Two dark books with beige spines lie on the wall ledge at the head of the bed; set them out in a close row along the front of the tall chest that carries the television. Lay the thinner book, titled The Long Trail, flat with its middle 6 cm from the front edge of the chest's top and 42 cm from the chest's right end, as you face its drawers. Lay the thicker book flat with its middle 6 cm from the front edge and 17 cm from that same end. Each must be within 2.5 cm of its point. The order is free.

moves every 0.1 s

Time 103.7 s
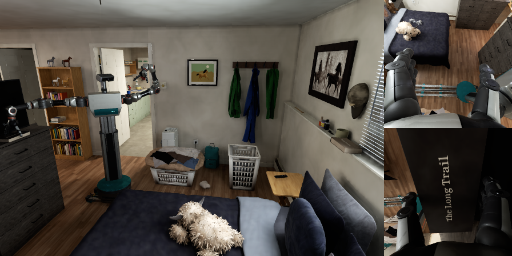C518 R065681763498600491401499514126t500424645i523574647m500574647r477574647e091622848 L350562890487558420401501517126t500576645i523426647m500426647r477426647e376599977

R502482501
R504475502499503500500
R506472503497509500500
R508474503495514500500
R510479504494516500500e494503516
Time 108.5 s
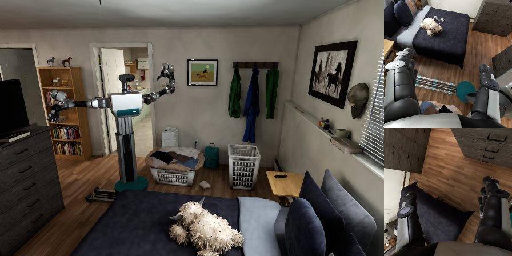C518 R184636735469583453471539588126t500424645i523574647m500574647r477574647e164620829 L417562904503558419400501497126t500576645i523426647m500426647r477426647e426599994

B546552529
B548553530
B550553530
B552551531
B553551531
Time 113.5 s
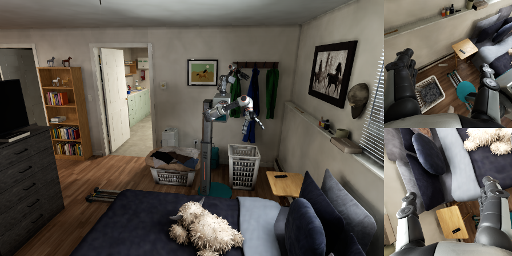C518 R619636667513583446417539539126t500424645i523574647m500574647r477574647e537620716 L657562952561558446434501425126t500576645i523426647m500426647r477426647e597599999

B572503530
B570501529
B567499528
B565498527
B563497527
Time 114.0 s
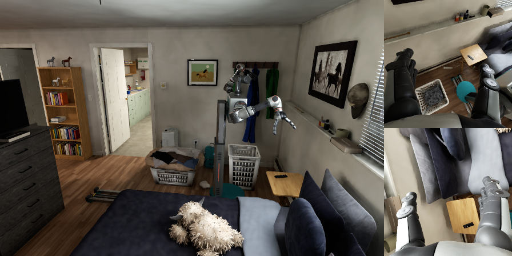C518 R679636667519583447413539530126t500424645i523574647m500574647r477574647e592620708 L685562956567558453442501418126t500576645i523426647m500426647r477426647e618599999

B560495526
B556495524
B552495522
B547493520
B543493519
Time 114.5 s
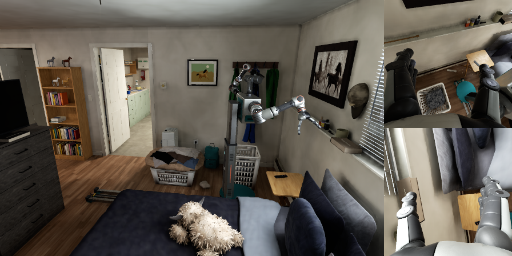C518 R726636670523583449410538522126t500424645i523574647m500574647r477574647e636620703 L707562958570558459450500414126t500576645i523426647m500426647r477426647e634599999

B539494517
B535494515
B530494513
B524495511
B519496509
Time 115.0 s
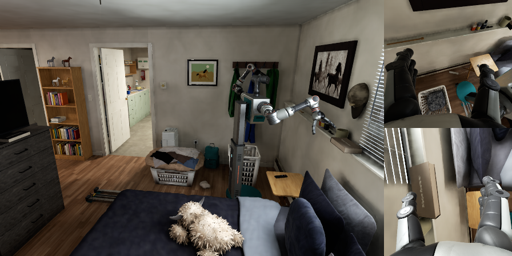C518 R755636673526583451409538517126t500424645i523574647m500574647r477574647e662620700 L719562959573558463455500411126t500576645i523426647m500426647r477426647e643599999

B510498506
B502500504
hold
hold
hold
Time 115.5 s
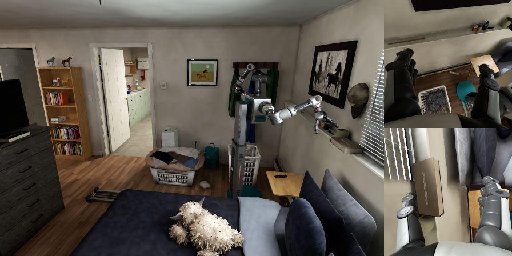C518 R758636674527583451409539516126t500424645i523574647m500574647r477574647e667620700 L719562959573558464456501410126t500576645i523426647m500426647r477426647e643599999

hold
R518507496504499503500
R532512493508498505500
R540516491510497506500
R545518491511496507500
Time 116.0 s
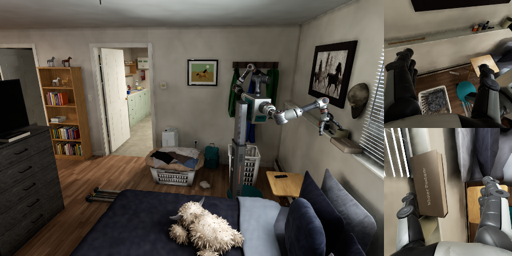C518 R770640672523589460406531517126t500424645i523574647m500574647r477574647e680619699 L720562959573558464456501410126t500576645i523426647m500426647r477426647e644599999

R546518491511496507500
R545517491511496506500
R538515492509497505500
R529512494507498504500
R515506497503499502500
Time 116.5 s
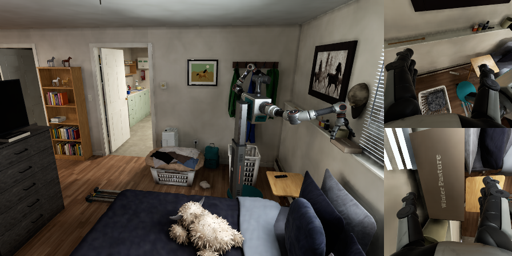C518 R792649668513597480403516515126t500424645i523574647m500574647r477574647e708619703 L720562959573558464456501410126t500576645i523426647m500426647r477426647e644599999

R504501499
hold
hold
hold
hold
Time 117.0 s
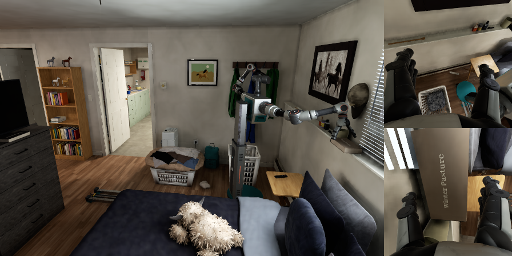C518 R792650667513597480403516515126t500424645i523574647m500574647r477574647e710619703 L719562959573558464456501410126t500576645i523426647m500426647r477426647e644599999

hold
R500500499
hold
hold
hold
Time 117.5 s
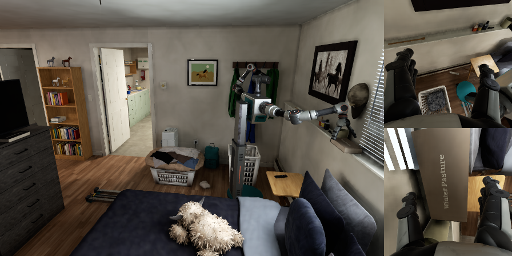C518 R793650667513597480403516515126t500424645i523574647m500574647r477574647e710619703 L719562959573558464456501410126t500576645i523426647m500426647r477426647e644599999

hold
R503504498502499502500
R505507496503499505500
R508509496504499507500
R509511496505499508500
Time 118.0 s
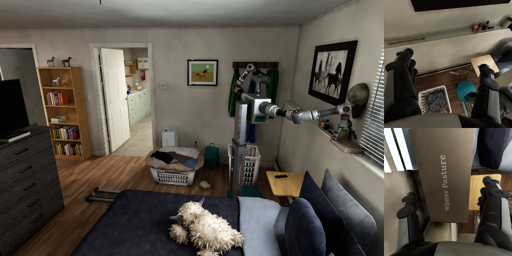C518 R794652666507599485402510515126t500424645i523574647m500574647r477574647e717619706 L719562959573558464456501410126t500576645i523426647m500426647r477426647e644599999

R507515496505500507500
R505516496504500506500
R502515497502500504500
R501512498501500502500
R500507499
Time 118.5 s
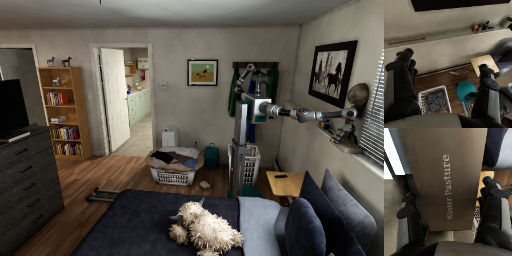C518 R797660664498600492401499515126t500424645i523574647m500574647r477574647e728618711 L720562959573558464456501410126t500576645i523426647m500426647r477426647e644599999

hold
R500500500
hold
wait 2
R499500500
hold
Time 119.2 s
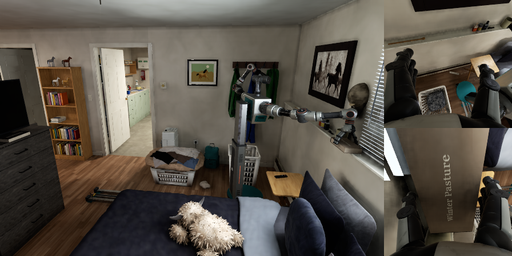C518 R797661664498600492401499514126t500424645i523574647m500574647r477574647e727618711 L720562959573558464456501410126t500576645i523426647m500426647r477426647e644599999

hold
hold
Rt500506500i500494500m500494500r500494500
Rt500512500i500488500m500488500r500489500
Rt500511500r500489500
Rt500510499i500491499m500491499r500491499
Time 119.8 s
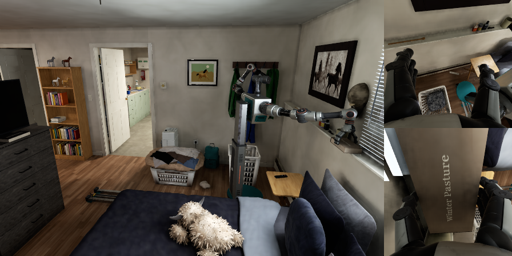C518 R796661664498600492401499515116t500432645i523565646m500565647r477565647e727618711 L720562959573558464456501410126t500576645i523426647m500426647r477426647e644599999

Rt500504502i500499501m500499501r500500501
Rt500519505i500492503m500493503r500494503
Rt500534505i500485504m500485504r500486504
Rt500538504i500481504m500482504r500482504
R499500500t500539501i500479502m500479502r500480502
Rr500480502
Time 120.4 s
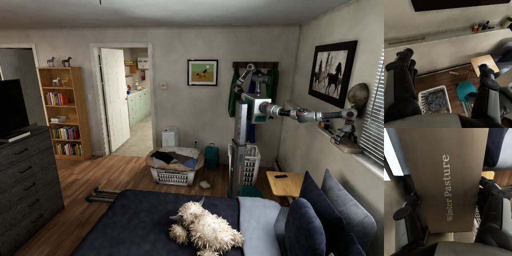C518 R797661664498600492401499514113t500434646i523565647m500564648r477564648e727618711 L720562959573558464456501410126t500576645i523426647m500426647r477426647e644599999

Ri500479502
Rt500539501
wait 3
R499499500
hold
R499499501
hold
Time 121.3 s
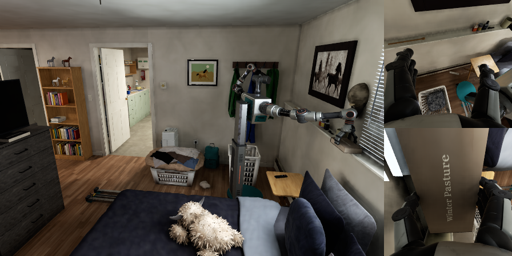C518 R796661664498600491401500514113t500433645i523564647m500564647r477564647e727618711 L720562959573558464456501410126t500576645i523426647m500426647r477426647e644599999

hold
R497496501
R494493502
R492490502501500500500
R491486501501500499500
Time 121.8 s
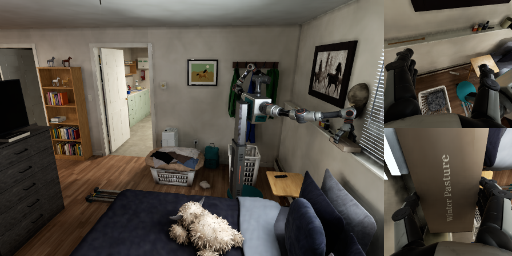C518 R794658665498600492401499515113t500433646i523564647m500564647r477564647e724618709 L720562959573558464456501410126t500576645i523426647m500426647r477426647e644599999

R490480501501500498500
R490477503502500497500
R491477502502500497500
R492478502502500497500
R495486501
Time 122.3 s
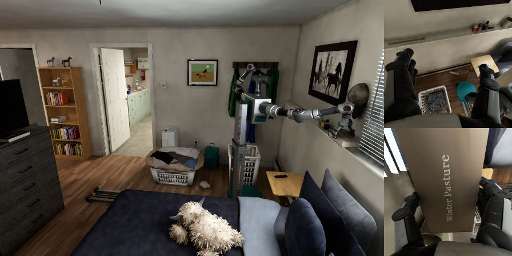C518 R789647665504600495401504515113t500433646i523564647m500564647r477564647e719616707 L720562959573558464456501410126t500576645i523426647m500426647r477426647e644599999

R498494501501500499500
hold
hold
hold
L499500501
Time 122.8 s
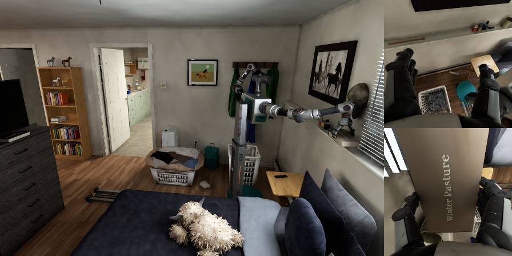C518 R789647665504600496401505515113t500433646i523564647m500564647r477564647e718616707 L720562959573558464456501410126t500576645i523426647m500426647r477426647e644599999

R493498501500497500500
R483496503500492500500
R476495504499487499500
R474494505499484499500
R477494507498483498500
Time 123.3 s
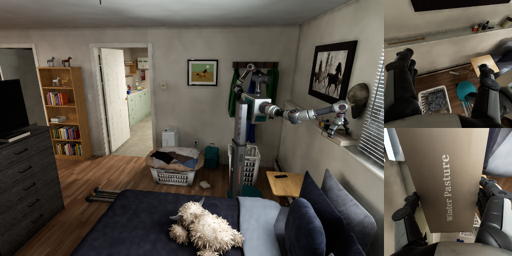C518 R780646667506600495400506494113t500433646i523564647m500564647r477564647e707618703 L720562959573558464456501410126t500576645i523426647m500426647r477426647e644599999

R482495508498482498500
R486495507497481497500
R489495507497482497500
R489496506497482497500
R489496506497482497500
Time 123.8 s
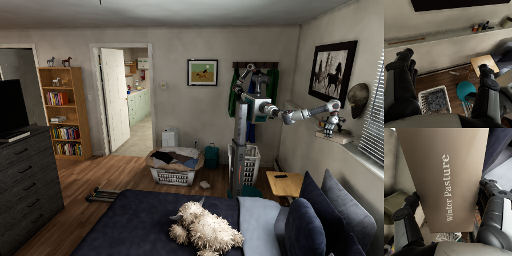C518 R773644670514599491409509460113t500433646i523564647m500564647r477564647e693619700 L720562959573558464456501410126t500576645i523426647m500426647r477426647e644599999

R489495506497482496500
R491495507496482496500
R491495506496483496500e481503498
R491495506497483497500e482504500
R492495506497482497500e483503500
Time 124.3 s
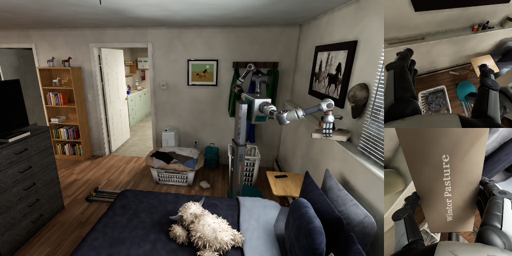C518 R768642674524597491429511431113t500433646i523564647m500564647r477564647e682620699 L720562959573558464456501410126t500576645i523426647m500426647r477426647e644599999

R492496506496482497500e484503500
R491496506496482496500
R491495506496482496500
R491495506497482496500
R491495506497483496500
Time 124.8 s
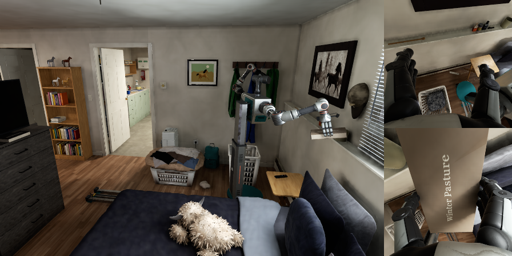C518 R764641677534594493457509410113t500433646i523564647m500564647r477564647e672621699 L720562959573558464456501410126t500576645i523426647m500426647r477426647e644599999

R492496506496483496500
R492496506496482497500
R492496505497483497500
R492496505497485497500
R494496504498490498500
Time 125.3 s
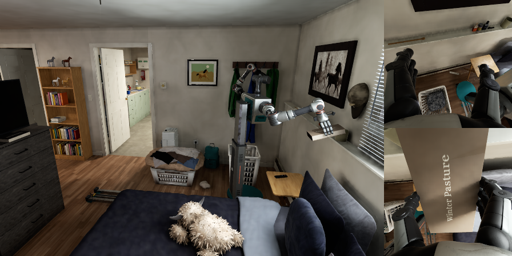C518 R760639679540591498487504401113t500433646i523564647m500564647r477564647e665622700 L720562959573558464456501410126t500576645i523426647m500426647r477426647e644599999

R497497502499496499500
hold
hold
hold
B499500500
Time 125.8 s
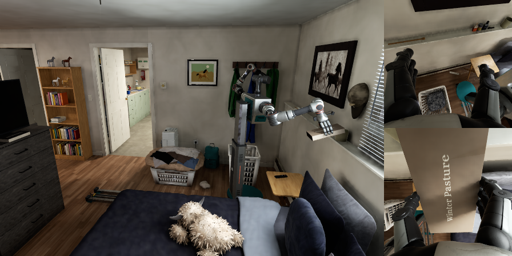C518 R760639680541591498489503401113t500433646i523564647m500564647r477564647e664622700 L720562959573558464456501410126t500576645i523426647m500426647r477426647e644599999

B497501498
B492502495
B487502491
B481504488
B476506484
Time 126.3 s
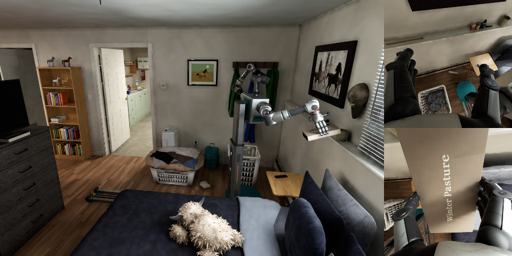C518 R748639677541591497486503401113t500433646i523564647m500564647r477564647e655622701 L717562958572558462453501412126t500576645i523426647m500426647r477426647e642599999

B470506481
B465506477
B461508474
B456508471
B451506469
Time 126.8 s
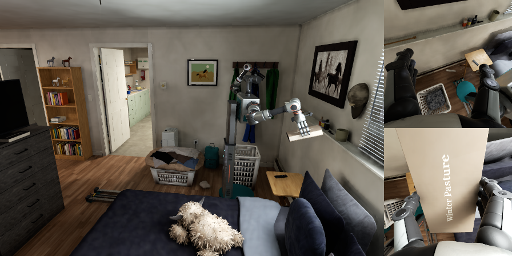C518 R709639672540591493476503403113t500433646i523564647m500564647r477564647e621622705 L705562955568558455445500417126t500576645i523426647m500426647r477426647e636599999

B446506467
B442506464
B439504462
B436502460
B433500459
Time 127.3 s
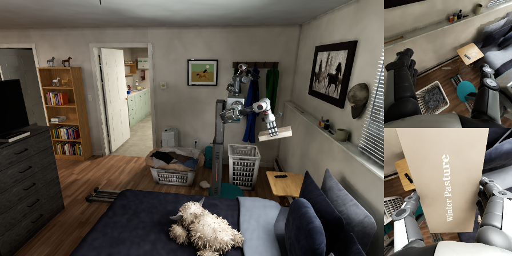C518 R648639668539591488462503407113t500433646i523564647m500564647r477564647e567622712 L684562948561558446433501425126t500576645i523426647m500426647r477426647e625599999

B430498457
B428497456
B428494456
B428490456
B428489456
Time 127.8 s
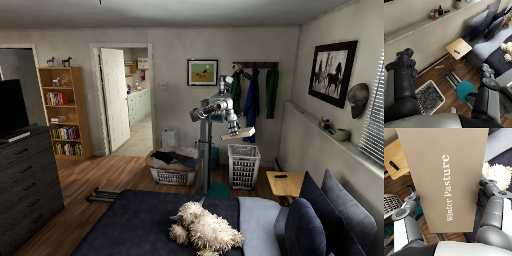C518 R575639668536591481448503415113t500433646i523564647m500564647r477564647e504622726 L657562938551558437422501438126t500576645i523426647m500426647r477426647e611599999

B429487456
B431484457
B433482457
B435481458
B439480460
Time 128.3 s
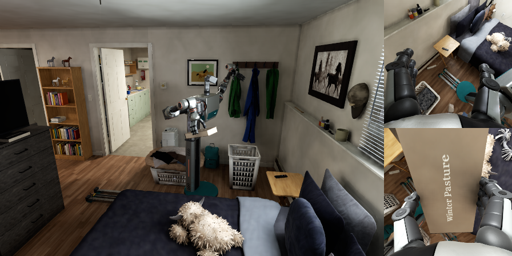C518 R504639674533591476434504425113t500433646i523564647m500564647r477564647e442622743 L629562927540558429413501451126t500576645i523426647m500426647r477426647e596599999

B443478462
B447478464
B451479467
B455479469
B460480471
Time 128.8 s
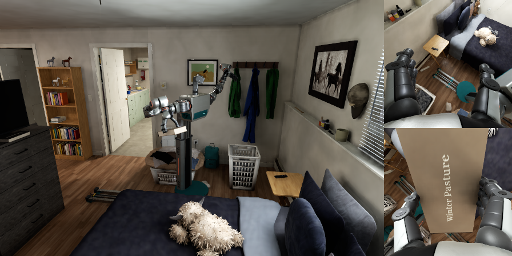C518 R448639682530591472425504434113t500433646i523564647m500564647r477564647e395622760 L605562916531558425407501463126t500576645i523426647m500426647r477426647e583599999

B465481474
B470483478
B475485481
B480487484
B484490488
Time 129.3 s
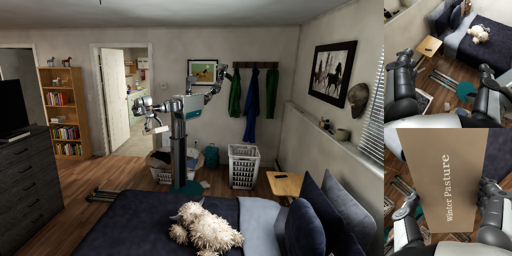C518 R417639688527591469420504440113t500433646i523564647m500564647r477564647e368622771 L591562910525558422405501470126t500576645i523426647m500426647r477426647e575599999

B488493491
B493496495
R502498501
B497498498
B493495494
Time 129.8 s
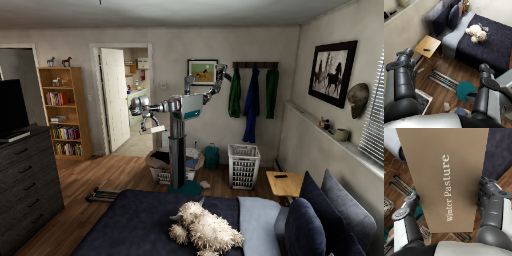C518 R411639689526591469419503441113t500433646i523564647m500564647r477564647e361622774 L589562909523558422404500472126t500576645i523426647m500426647r477426647e573599999

B488492490
B483489486
B478485483
B474481480
B470478477
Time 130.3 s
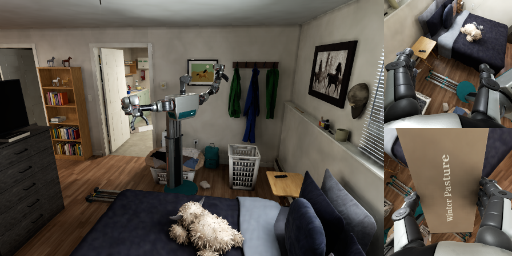C518 R385639696525591467416503446113t500433646i523564647m500564647r477564647e343622782 L576562904518558421403501478126t500576645i523426647m500426647r477426647e568599994

B466475473
B464471470
B461468468
B458464466
B456460463
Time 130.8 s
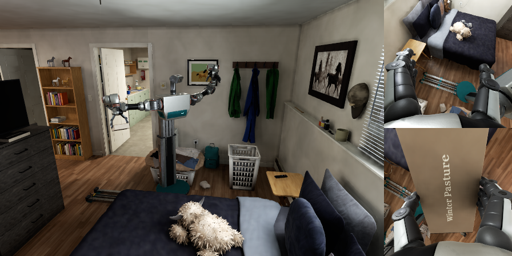C518 R335639710520591465410503457113t500433646i523564647m500564647r477564647e306622800 L550562893509558419401500490126t500576645i523426647m500426647r477426647e553599985

B454457461
B454453459
B454450458
B454447457
Rt500538502i500478503m500479503r500482503 B455444456
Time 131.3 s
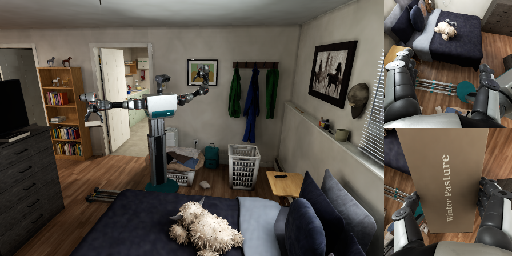C518 R271639732515591462404503472113t500433646i523564647m500564647r477564647e258622826 L512562879496558419400500506126t500576645i523426647m500426647r477426647e531599970

B456442456
B457441456
B459439456
B463438456
B466439456
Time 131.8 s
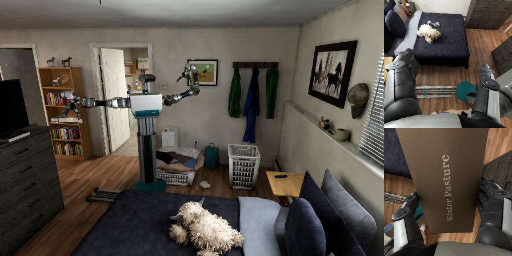C518 R206639762508591460401504488113t500433646i523564647m500564647r477564647e208622856 L468562866482558421403501522126t500576645i523426647m500426647r477426647e502599953

B468440457
B471440459
B474442461
B477445462
B481447464
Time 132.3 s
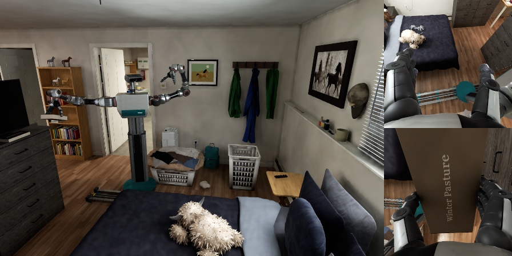C518 R151639791502591459400504503113t500433646i523564647m500564647r477564647e168622886 L427562854470558424407501537126t500576645i523426647m500426647r477426647e473599935

B484450467
B486455470
B488459472
B491464475
B493468479
